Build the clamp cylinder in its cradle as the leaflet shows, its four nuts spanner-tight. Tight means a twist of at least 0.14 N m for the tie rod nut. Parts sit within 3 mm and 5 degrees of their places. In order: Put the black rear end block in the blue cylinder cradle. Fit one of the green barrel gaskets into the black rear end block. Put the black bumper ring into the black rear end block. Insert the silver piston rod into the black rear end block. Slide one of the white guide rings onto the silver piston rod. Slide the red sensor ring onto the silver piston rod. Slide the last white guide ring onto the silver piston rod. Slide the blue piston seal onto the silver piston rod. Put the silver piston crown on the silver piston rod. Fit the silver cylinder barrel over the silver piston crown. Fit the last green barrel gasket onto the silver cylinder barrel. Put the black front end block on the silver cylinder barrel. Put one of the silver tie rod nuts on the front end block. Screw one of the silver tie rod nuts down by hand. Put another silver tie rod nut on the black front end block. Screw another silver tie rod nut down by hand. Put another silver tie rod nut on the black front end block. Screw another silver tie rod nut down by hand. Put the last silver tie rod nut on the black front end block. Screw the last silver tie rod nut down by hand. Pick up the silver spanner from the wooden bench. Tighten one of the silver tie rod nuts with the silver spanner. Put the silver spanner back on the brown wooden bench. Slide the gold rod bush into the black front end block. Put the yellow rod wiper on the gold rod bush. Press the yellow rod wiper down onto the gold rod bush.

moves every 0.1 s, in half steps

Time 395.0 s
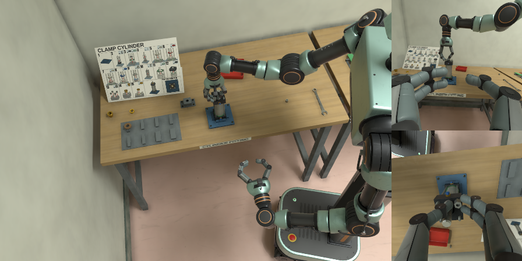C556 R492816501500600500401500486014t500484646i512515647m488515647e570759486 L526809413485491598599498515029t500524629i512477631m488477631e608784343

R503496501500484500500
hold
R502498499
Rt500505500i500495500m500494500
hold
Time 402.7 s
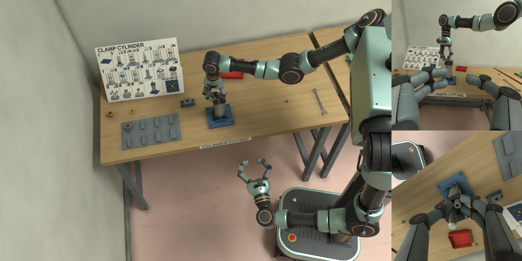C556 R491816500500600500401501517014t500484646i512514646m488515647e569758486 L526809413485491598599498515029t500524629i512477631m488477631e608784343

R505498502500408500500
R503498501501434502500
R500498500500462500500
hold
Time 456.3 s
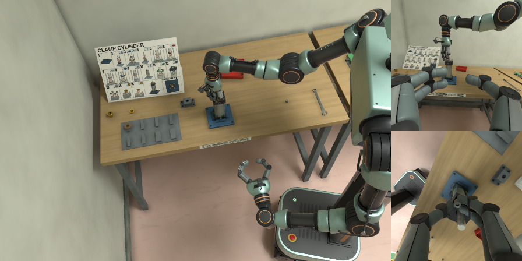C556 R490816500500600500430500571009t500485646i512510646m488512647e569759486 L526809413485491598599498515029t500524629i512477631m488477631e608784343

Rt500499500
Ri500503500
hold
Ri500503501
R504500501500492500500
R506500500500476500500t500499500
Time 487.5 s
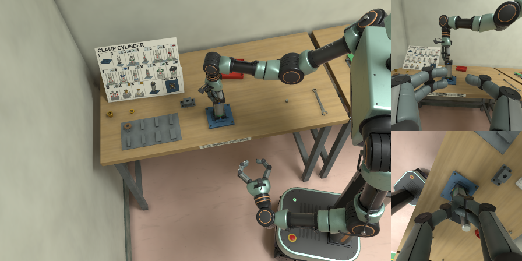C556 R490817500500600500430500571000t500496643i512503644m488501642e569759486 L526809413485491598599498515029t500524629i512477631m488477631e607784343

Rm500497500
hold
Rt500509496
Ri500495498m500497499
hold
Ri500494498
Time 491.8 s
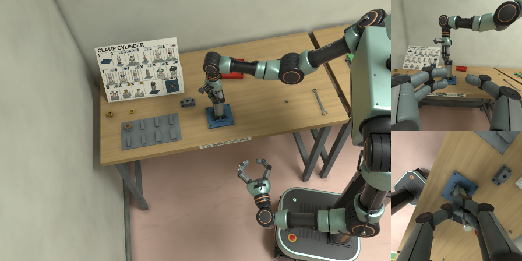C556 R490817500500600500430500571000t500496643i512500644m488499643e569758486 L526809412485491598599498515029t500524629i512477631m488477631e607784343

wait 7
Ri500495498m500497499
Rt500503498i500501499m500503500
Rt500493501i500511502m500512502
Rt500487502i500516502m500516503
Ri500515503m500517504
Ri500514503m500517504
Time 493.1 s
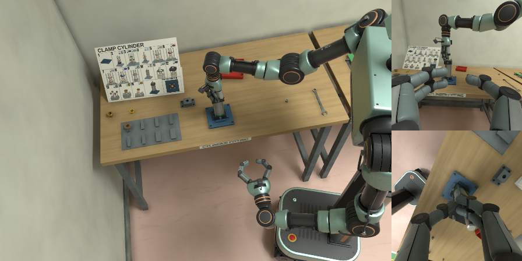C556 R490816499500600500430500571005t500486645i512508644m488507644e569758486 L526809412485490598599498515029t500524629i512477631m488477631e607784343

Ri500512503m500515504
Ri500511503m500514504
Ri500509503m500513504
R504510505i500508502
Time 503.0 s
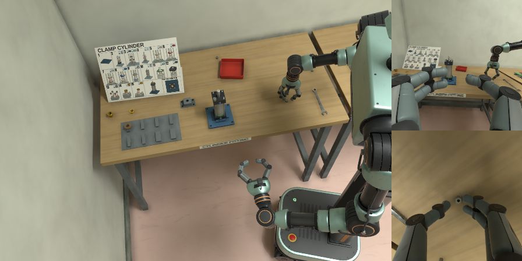C556 R584855525500600498406501535022t500480645i512519646m488519647e657770514 L526809413485491598599498515029t500524629i512477631m488477631e607784343

R500510500t500502500m500498500
R500510500t500505499i500496499m500495499
R499510498500498500500t500501500i500499500m500499500
R499510498
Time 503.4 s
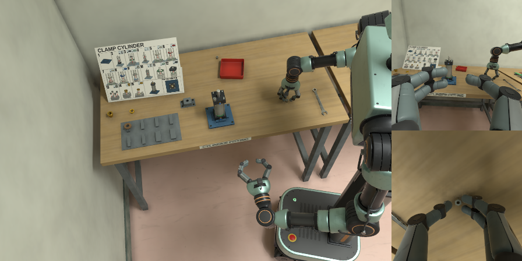C556 R584857525500600498406501534017t500483645i512517646m488516646e656772512 L526809413485491598599498515029t500524629i512477631m488477631e607784343

R500510500t500499501i500500501
R503508501
R502506499
hold
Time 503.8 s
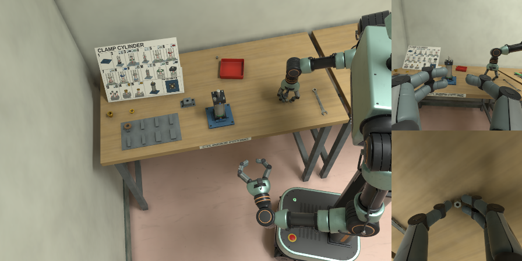C556 R583860525500600498406501534018t500482646i512517647m488517647e655772511 L526809413485491598599498515029t500524629i512477631m488477631e607784343

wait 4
Rt500501500i500499500m500499500
Rt500505498i500496498m500497499
Rt500501500i500499500m500499500
Rt500504499i500497499m500498499
Rt500505498i500496499m500496499
Rt500499500i500500501m500501500
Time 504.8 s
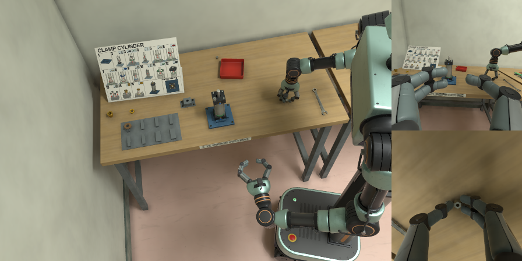C556 R583860525500600498406501534012t500485645i512514646m488515646e655773511 L526809413485491598599498515029t500524629i512477631m488477631e607784343

Rt500498501i500501501m500500501
R502500499
Rt500499501
R502498499
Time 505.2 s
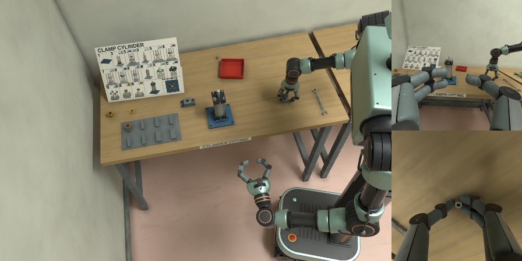C556 R583860525500600498406501534013t500485646i512514647m488514647e655773511 L526809413485491598599498515029t500524629i512477631m488477631e607784343

Rt500502500i500498500m500498500
Rt500505500i500494500m500495500
R504498499t500505500m500495500
Rt500505500i500494500m500495500
Rt500501500i500494500m500494500
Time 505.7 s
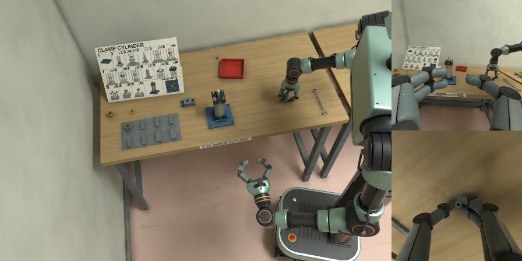C556 R584860525500600498406501534004t500489646i512509647m488510647e655772511 L526809413485491598599498515029t500524629i512477631m488477631e607784343

R500498500501498502500t500503499i500497499m500498499
Rt500506497i500496498m500496498
R502498499500500500500t500508496i500496497
R501498497t500509497i500495498m500495498
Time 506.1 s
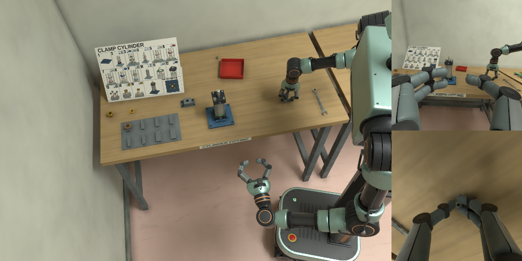C556 R584860525500600498406500533002t500490645i512508647m488509647e655772511 L526809413485491598599498515029t500524629i512477631m488477631e607784343

Ri500494498
Rt500507498m500494498
Ri500493497
hold
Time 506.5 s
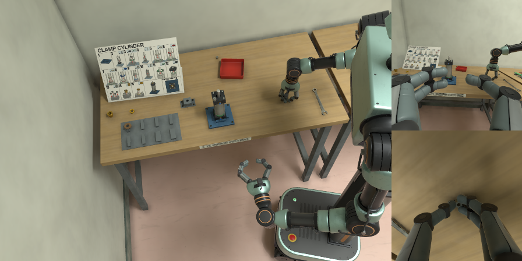C556 R584860525500600498406500533002t500490646i512508647m488509647e655772511 L526809413485491598599498515029t500524629i512477631m488477631e607784343

hold
R502494499
R502488499
R502478499
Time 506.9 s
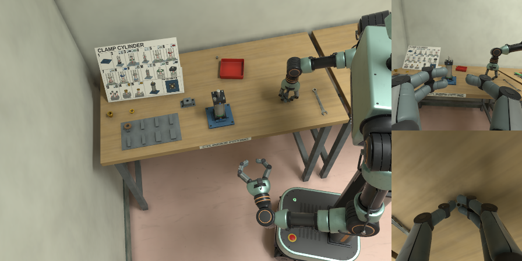C556 R584859525500600498406500533002t500490646i512508647m488509647e656772512 L526809413485491598599498515029t500524629i512477631m488477631e607784343

R502472499
R501468497
R497464497
R486460496500502500500
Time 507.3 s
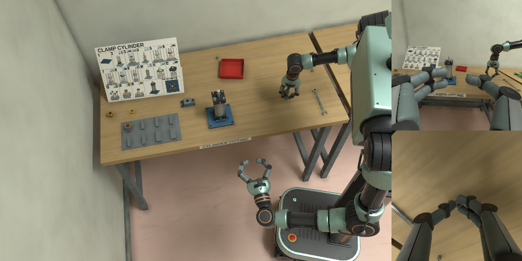C556 R583852525500600499406500533002t500490646i512508647m488509647e657769515 L526809413485491598599498515029t500524629i512477631m488477631e607784343

R471460495500504500500
R458466494500506500500
R448472491500508500500
R444476490500510500500
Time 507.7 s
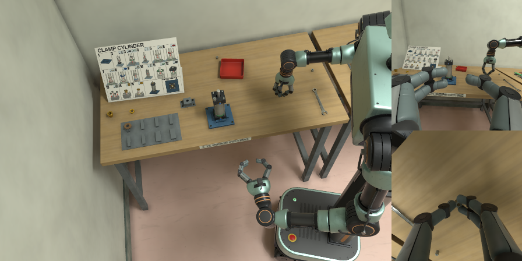C556 R573845523500600498408500538002t500490646i512508647m488509647e652771515 L526809413485491598599498515029t500524629i512477631m488477631e607784343

R441476489502510499500
R441476489502508499500
R444476490500508500500
R445474494501508502500
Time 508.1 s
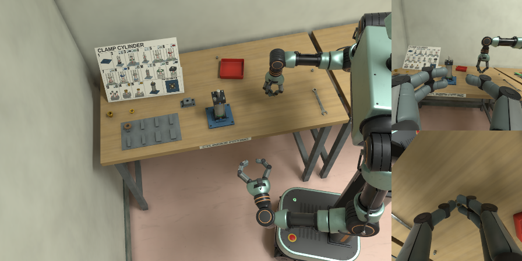C556 R562841522500600499410501543002t500490646i512508647m488509647e640777510 L526809413485491598599498515029t500524629i512477631m488477631e607784343

R445472494501508502500
R446470496500508500500
R446468496500510500500
R446468496502510499500
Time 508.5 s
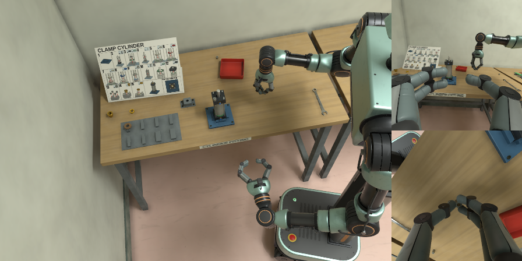C556 R550835521500600499413500549001t500490646i512508647m488509647e628779507 L526809413485491598599498515029t500524629i512477631m488477631e607784343

R447466493502508499500
R445464494501508502500
R447464495501508502500
R447462495500508500500
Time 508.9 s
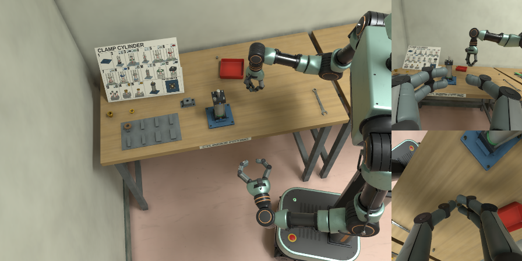C556 R537827520499600500416500555001t500490646i512508647m488509647e616779504 L526809413485491598599498515029t500524629i512477631m488477631e607784343

R446458491500508500500
R446458491500510500500t500507497i500495498
R451462494500510500500
R449462494501508502500
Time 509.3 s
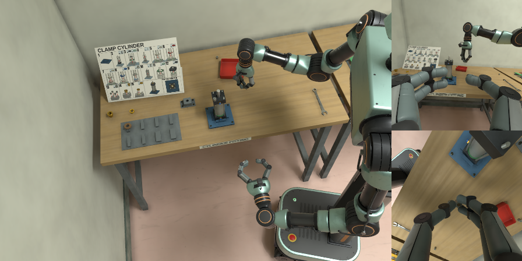C556 R525819519500600499420500560001t500490646i512508647m488509647e603777502 L526809413485491598599498515029t500524629i512477631m488477631e607784343

R451462494500508500500
R449462493500508500500
R447460493500508500500
R447468489501508502500
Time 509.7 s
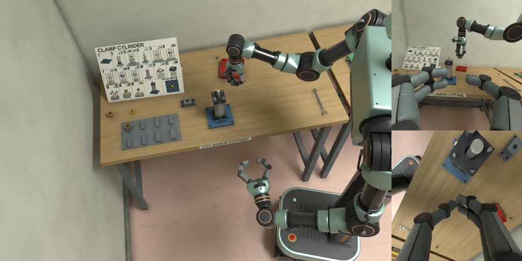C556 R514812518500600499424500565001t500490646i512508647m488509647e591772499 L526809413485491598599498515029t500524629i512477631m488477631e607784343

R450478484501508502500
R455490482500508500500
R460498482500506500500
R467502484501504502500
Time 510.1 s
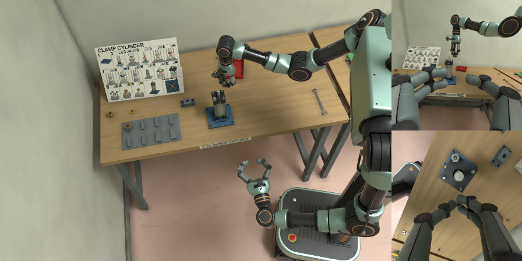C556 R504811514500600499427500569001t500490646i512508647m488509647e581767496 L526809413485491598599498515029t500524629i512477631m488477631e608784343

R471504485501504502500
R481506488
R488508491
R498506494
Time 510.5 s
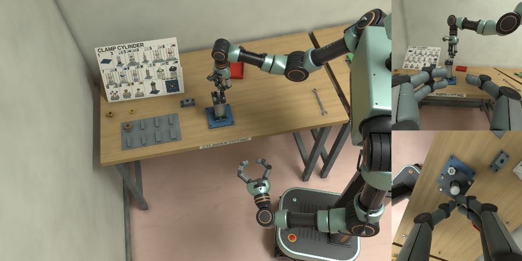C556 R500812512499600499428500570001t500490646i512508647m488509647e577765494 L526809413485491598599498515029t500524629i512477631m488477631e608784343

R501502497
hold
hold
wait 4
R504498501500496500500
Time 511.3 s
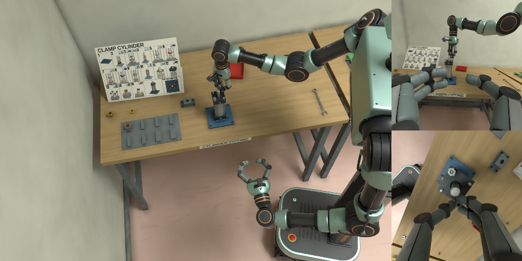C556 R500813512499600499428500570001t500490646i512508647m488509647e577765493 L526809413485491598599498515029t500524629i512477631m488477631e607784343

R504498501500490500500
R502500499500484500500
R502500499500480500500
R502500499500478500500
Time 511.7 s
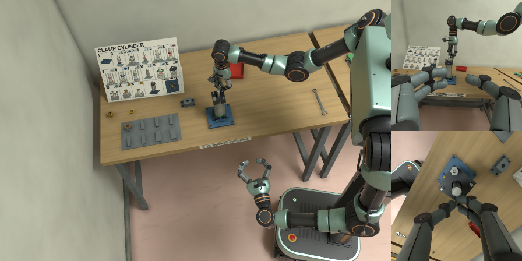C556 R500813512499600499423500564001t500490646i512508647m488509647e577765493 L526809413485491598599498515029t500524629i512477631m488477631e607784343

R504500501500478500500
R504500501500478500500
R504500501500480500500
R504500501500484500500
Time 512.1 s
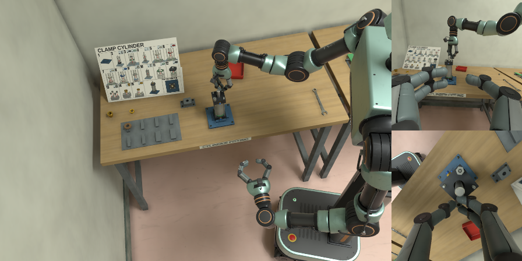C556 R500813512500600499413500549001t500490646i512508647m488509647e577765494 L526809413485491598599498515029t500524629i512477631m488477631e607784343

R504500501500490500500
hold
R502498499500498500500
R502500499
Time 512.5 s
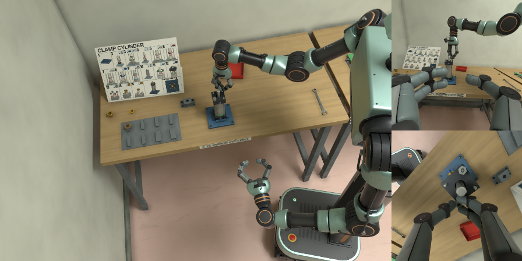C556 R501814512500600499411500545001t500490646i512508647m488509647e577765494 L526809413485491598599498515029t500524629i512477631m488477631e608784343

hold
R502500499
R502500499
R502500499
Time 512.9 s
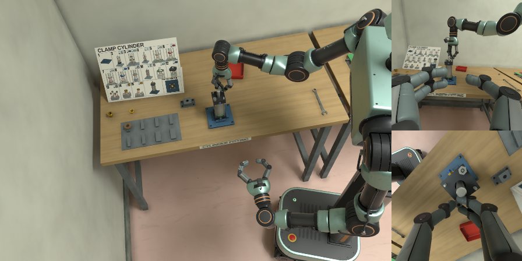C556 R501814512500600499410500545001t500490646i512508647m488509647e577765494 L526809413485491598599498515029t500524629i512477631m488477631e608784343

R502500499
R502502499
hold
hold
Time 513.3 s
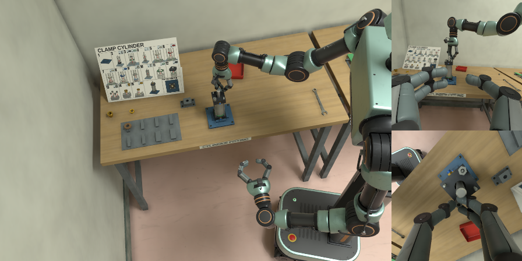C556 R500815512500600499410500545001t500490646i512508647m488509647e577765494 L526809413485491598599498515029t500524629i512477631m488477631e608784343

hold
R502500499
hold
R502502499
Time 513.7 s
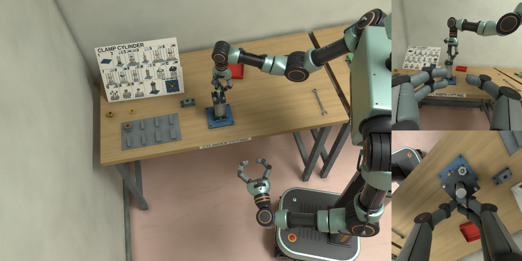C556 R500815512500600499410500545000t500492645i512507647m488508647e577765493 L526809413485491598599498515029t500524629i512477631m488477631e608784343

hold
R503502501
hold
R503500501
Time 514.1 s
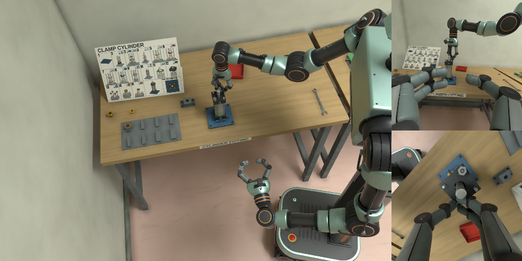C556 R500816512500600499410500545000t500492645i512507647m488508647e577765494 L526809413485491598599498515029t500524629i512477631m488477631e608784343

hold
R502498499
hold
hold
R503500501
hold
hold
R504500499
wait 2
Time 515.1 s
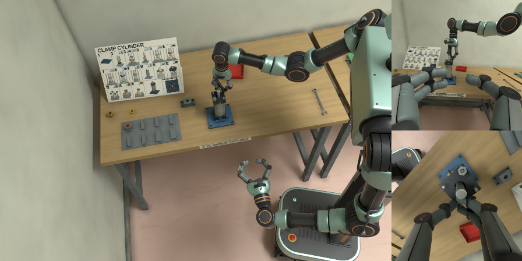C556 R500816512500600499410500545000t500491645i512507647m488508646e577765493 L526809413485491598599498515029t500524629i512477631m488477631e607784343

R504502499t500504498i500497499
R504502501t500505498
R502498499i500496499
R503498501t500506498m500495498
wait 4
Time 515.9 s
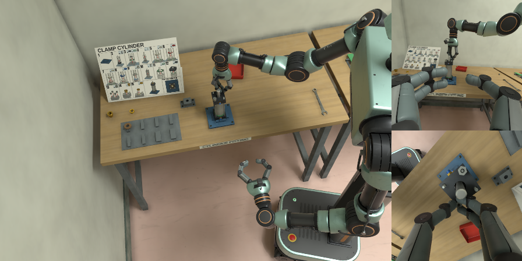C556 R500816512500600499410500545000t500492645i512507647m488508646e577765494 L526809413485491598599498515029t500524629i512477631m488477631e607784343

R504498501500516500500
R503498501500536500500
R502498499500562500500
R502498499500586500500t500506497
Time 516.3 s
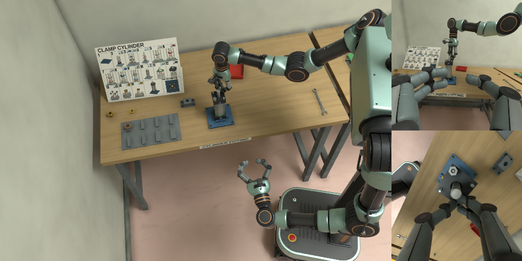C556 R500816512500600499430500571000t500492645i512507647m488508647e577765494 L526809413485491598599498515029t500524629i512477631m488477631e608784343

R501500502500598500500
R501500502500596500500
R501500502500576500500
R503498501500550500500t500505498i500497499m500496499
